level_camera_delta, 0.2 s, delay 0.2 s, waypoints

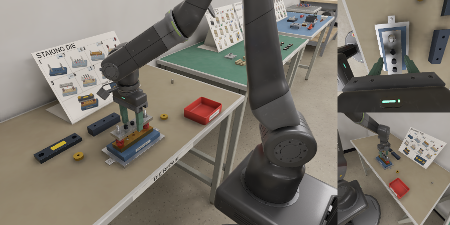R -121 447 624, 1 100 0, -77 1 63, 60. Base. Camera 544, 0 54 84, 100 0 0

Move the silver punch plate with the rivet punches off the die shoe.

R500502500500499500460 B500500500
